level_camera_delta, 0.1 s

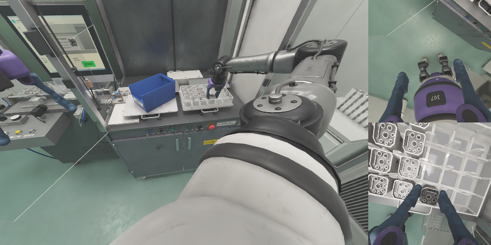R 173 437 662, -4 97 25, 99 0 15, 37. L -303 184 188, 0 100 0, 59 0 81, 100. Camera 492, 0 71 70, 100 0 0

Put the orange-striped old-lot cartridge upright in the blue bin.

R500496500500500500491
